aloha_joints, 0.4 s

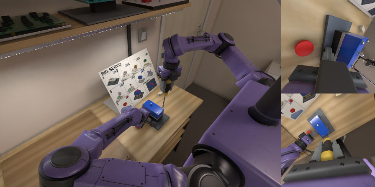R joints 109 28 96 109 -27 -122 -35, 385 -31 1108, 0 0 -100, -33 -95 0, 30. L joints 107 48 51 121 -66 -29 68, 418 46 889, 7 -63 -77, 8 -77 64, 0. Torso joints 750. Base. Camera 108 388 1523, 54 -49 -68, -67 -75 1
[1.862, 0.836, 0.897, 2.116, -1.159, -0.499, 1.195, 0.00, 1.910, 0.485, 1.675, 1.907, -0.464, -2.126, -0.613, 0.32, 0.750, 0.000, 0.000, 0.000]

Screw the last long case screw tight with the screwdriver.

[1.854, 0.827, 0.893, 2.108, -1.165, -0.495, 1.195, 0.00, 1.658, 0.433, 1.921, 1.906, -0.408, -2.459, -1.458, 0.22, 0.751, 0.000, 0.000, -0.001]
